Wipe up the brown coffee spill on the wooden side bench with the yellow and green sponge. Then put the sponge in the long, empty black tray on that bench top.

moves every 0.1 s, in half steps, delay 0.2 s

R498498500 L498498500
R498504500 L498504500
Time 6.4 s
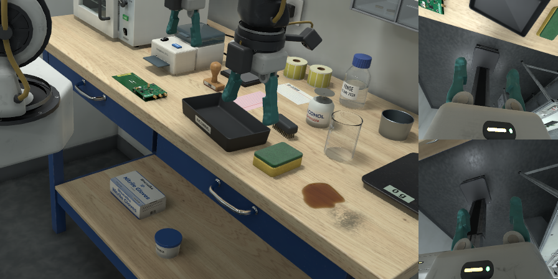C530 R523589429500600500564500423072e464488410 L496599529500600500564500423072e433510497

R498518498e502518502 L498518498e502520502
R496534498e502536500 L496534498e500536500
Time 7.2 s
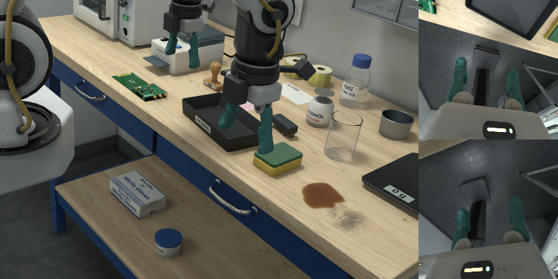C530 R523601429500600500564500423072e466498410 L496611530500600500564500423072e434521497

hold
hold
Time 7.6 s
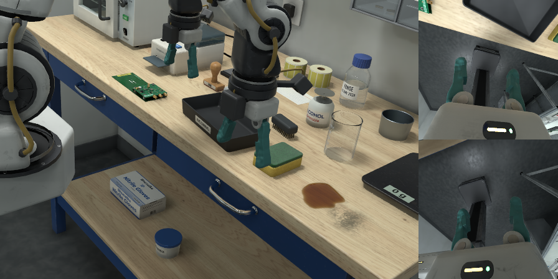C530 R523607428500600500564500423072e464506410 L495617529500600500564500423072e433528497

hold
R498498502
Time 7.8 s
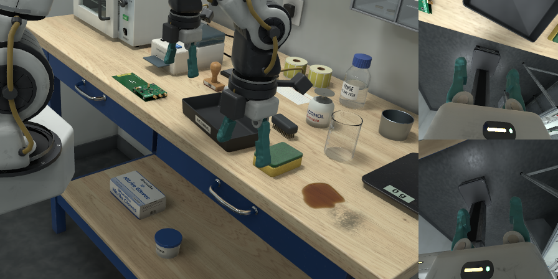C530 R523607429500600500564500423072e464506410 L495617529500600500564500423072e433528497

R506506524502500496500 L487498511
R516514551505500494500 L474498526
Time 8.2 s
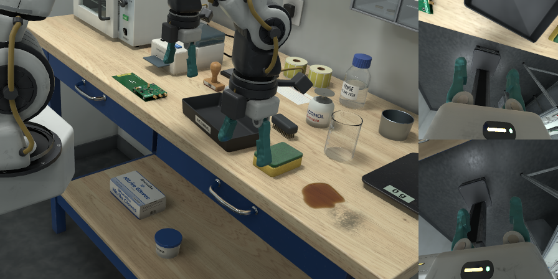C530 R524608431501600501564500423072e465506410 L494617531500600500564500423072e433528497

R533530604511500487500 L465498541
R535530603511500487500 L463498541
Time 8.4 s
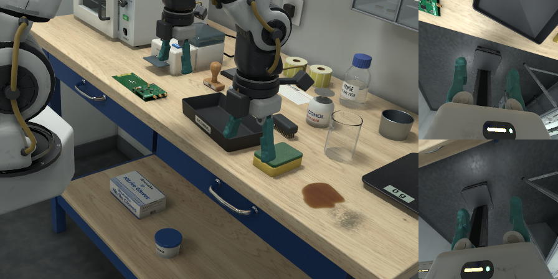C530 R527610439504600503564500423072e468507413 L491617535501600500564500423072e432527499

R533530602511500485500 L463498539
R533530602513500485500 L463498539
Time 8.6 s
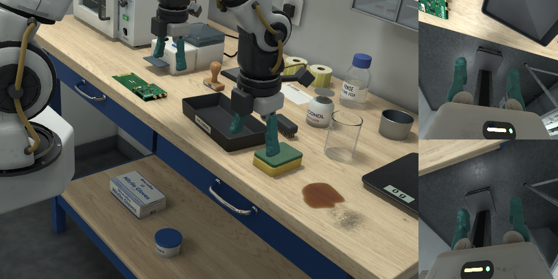C530 R530613447507600506564500423072e472510417 L489617538501600500564500423072e430527500

R533534602513500485500 L465498537
R534536600513500485500 L471500533
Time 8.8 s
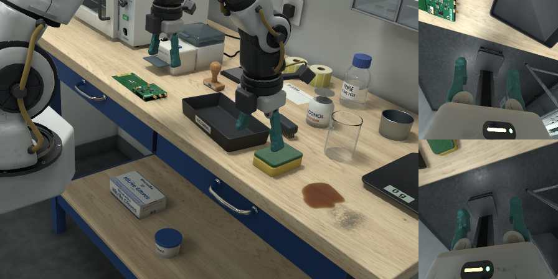C530 R534617460512599509564500423072e476513422 L484617543501600500564500423072e429526502

R534540600511500485500 L480500520
R534542598511500487500 L491498509
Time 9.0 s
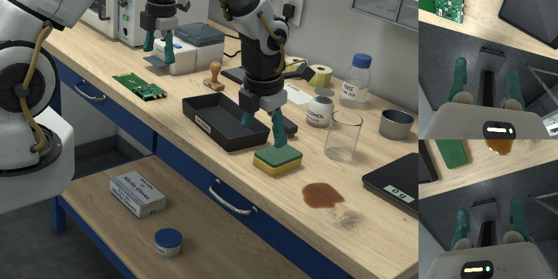C530 R536619467515598512563500423072e479517427 L482617546501600500564500423072e427526504

R532546594511498487500
R529552588511498487500
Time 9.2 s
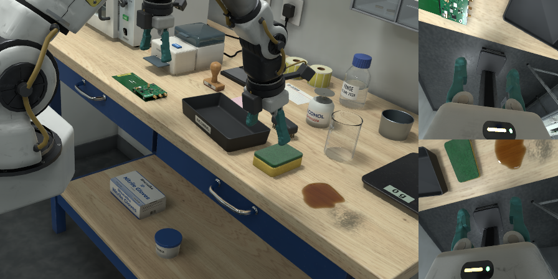C530 R541625480521596516563499423072e482522433 L480617549501600500564500423072e426526505

R524550572511500487500
R519544557509500489500
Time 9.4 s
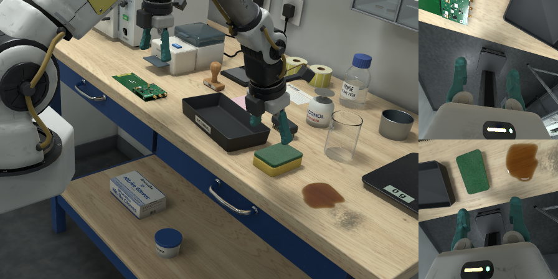C530 R544630489524595519564500423072e484529438 L480617549501600500564500423072e426526505

R509526531
R503510512
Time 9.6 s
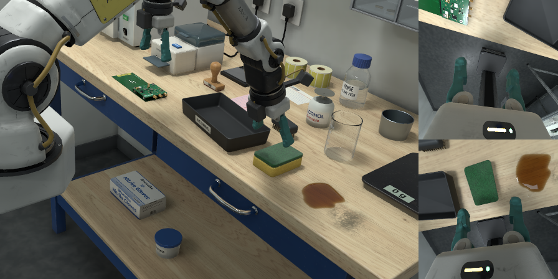C530 R546635496527594522563500423072e486535443 L480617549500600500564500423072e426526505

hold
R500498498
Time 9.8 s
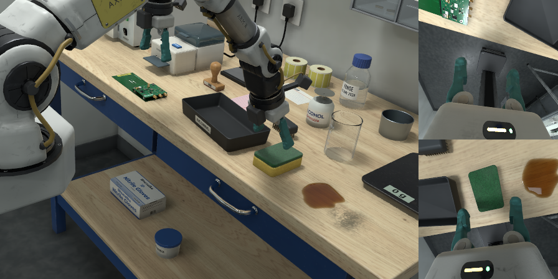C530 R547637499529593523564500423072e486540445 L480617549500600500564500423072e426526505

hold
hold
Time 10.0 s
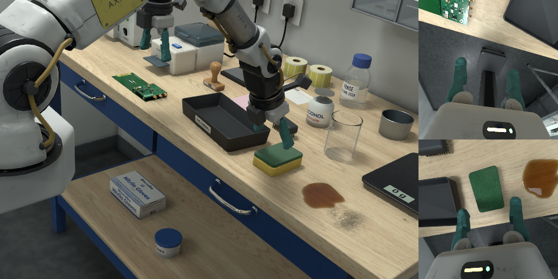C530 R547637499529593524564500423072e486540446 L480617549500600500564500423072e426526505

hold
R498496496 L498498496
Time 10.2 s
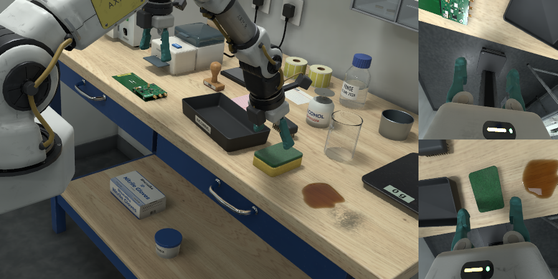C530 R547637499529593524564500423072e486540446 L480617549500600500564500423072e426526505

R498496496
hold
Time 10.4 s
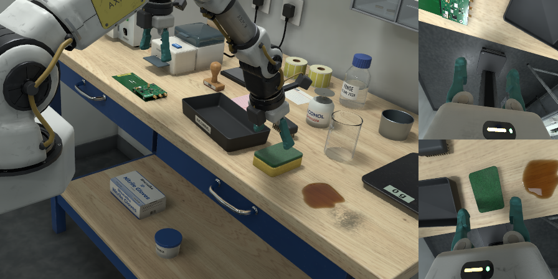C530 R547637499529593524564500423072e486540446 L480617549500600500564500423072e426526505

hold
R504518504
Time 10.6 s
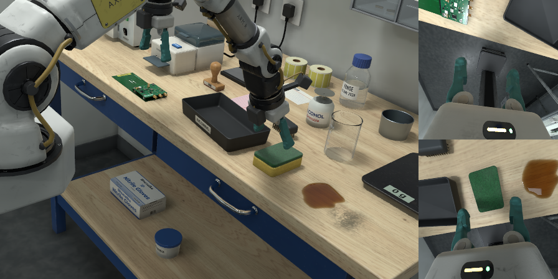C530 R547637499529593524564500423072e486540445 L480617549500600500564500423072e426526505

R511538509
R513550513 L498498498
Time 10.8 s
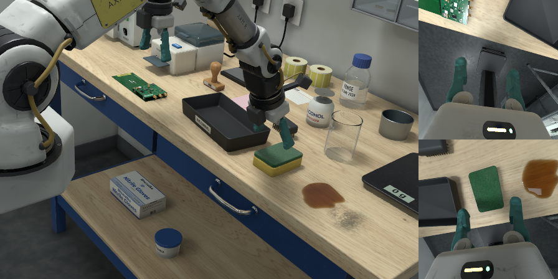C530 R547637499529593524564500423072e486540445 L480617549500600500564500423072e426526505

R515550513
R513546509
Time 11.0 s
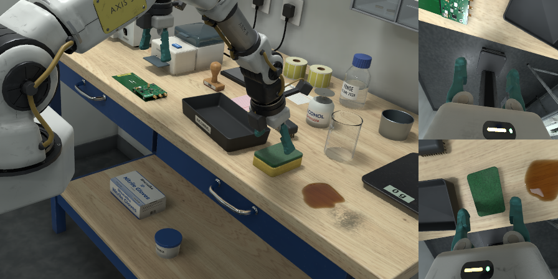C530 R548641500529593524564500423072e488543446 L479617549500600500564500423072e426526505

R509538507500500500476
R504524504
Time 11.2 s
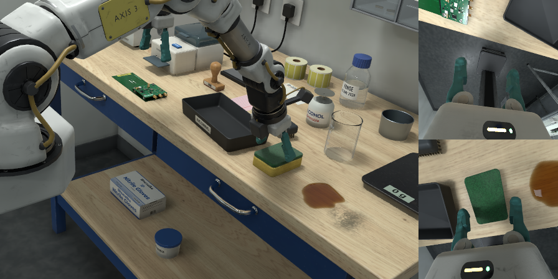C530 R550647502529593523564500423072e489548448 L480617549500600500564500423072e426526504

R500510500
R498502498502500498500
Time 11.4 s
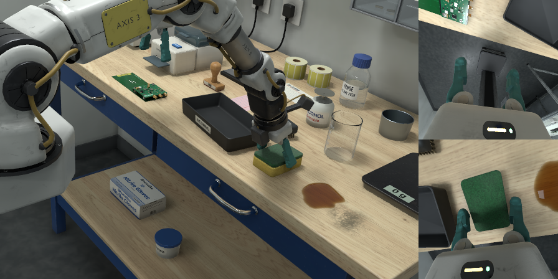C530 R551651503529593523564500423072e490553449 L480617549500600500564500423072e426526504

R498498498
hold
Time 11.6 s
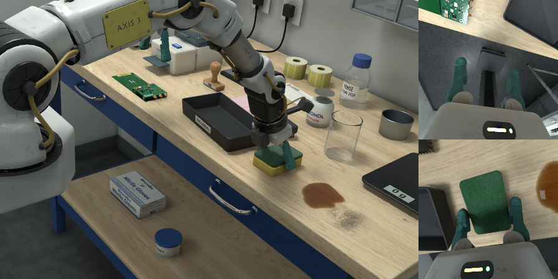C530 R551652503529593523564500423070e490555449 L479617549500600500564500423072e426526504

R500498498500500500497
hold
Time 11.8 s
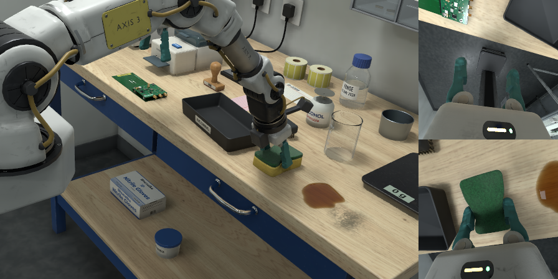C530 R551652503529593524564500423049e490554449 L479617549500600500564500423072e426526504

hold
R498500498
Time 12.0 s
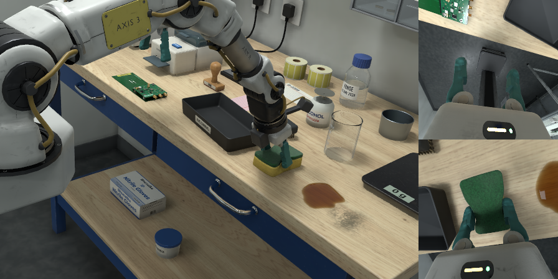C530 R551652503529593524564500423047e490554449 L479617549500600500564500423072e426526505

hold
hold
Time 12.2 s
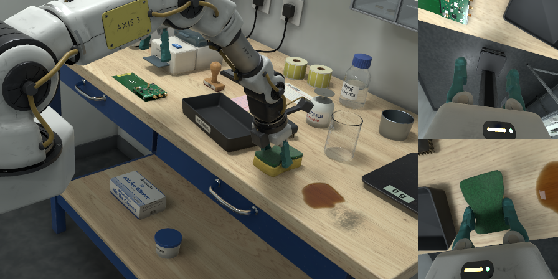C530 R552652503529593524564500423047e490554449 L479617549500600500564500423072e426526505

R500480494500502500500
R503462488500504500500
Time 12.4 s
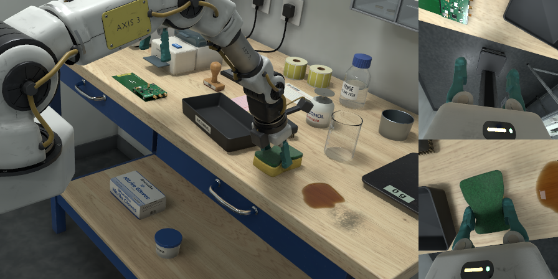C530 R551652503529593524564500423047e490554449 L479617549500600500564500423072e426526504

R515462467500506500500
R526478446500508500500
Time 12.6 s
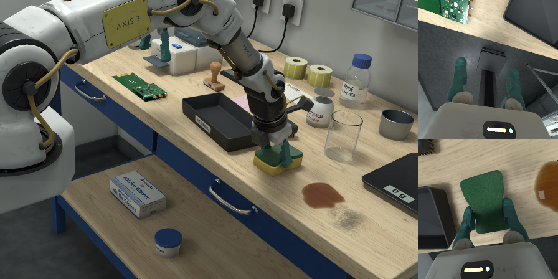C530 R551651502529593524563500423047e490554449 L480617549500600500564500423072e426526504

R529494441500510500500
R524500452500510500500
